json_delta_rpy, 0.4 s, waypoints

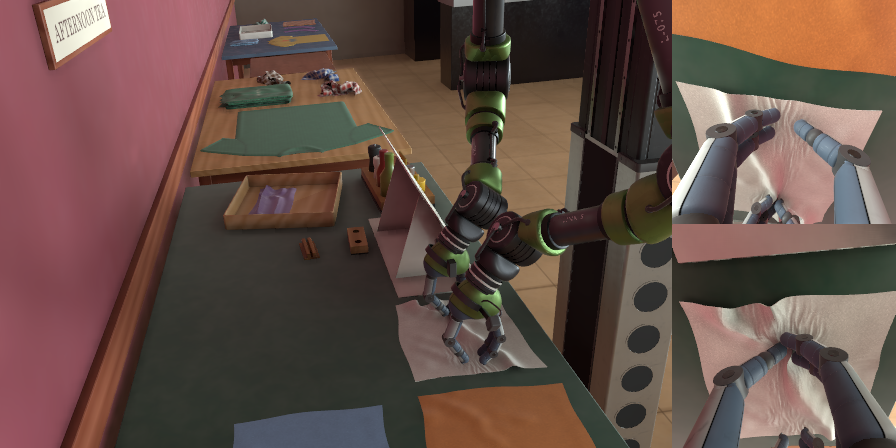R 209 -39 19, -2 0 -100, -100 -1 2, 0, tips 0 -5 145, 12 5 148, -12 15 145. L 204 126 26, -2 0 -100, 100 2 -2, 17, tips 0 20 146, 12 -13 146, -12 -17 147. Base. Camera 507 1032 743, -7 -90 -42, -99 11 -7

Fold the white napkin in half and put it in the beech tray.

{"right": {"position": {"x": 0.0, "y": 0.2, "z": -0.6}, "thumb": {"thumb_x": 0.0, "thumb_y": 6.5, "thumb_z": -2.9}, "index": {"index_x": 0.0, "index_y": -10.2, "index_z": -4.2}, "middle": {"middle_x": 0.0, "middle_y": -1.6, "middle_z": -0.6}}, "left": {"position": {"x": -6.8, "y": -2.6, "z": 1.2}, "rotation": {"roll": 0.1, "pitch": -0.5, "yaw": 0.0}, "grip": 0.44, "thumb": {"thumb_x": 0.0, "thumb_y": 17.0, "thumb_z": 0.0}, "index": {"index_x": 0.0, "index_y": -23.0, "index_z": 0.0}, "middle": {"middle_x": 0.0, "middle_y": -19.0, "middle_z": -1.0}}}
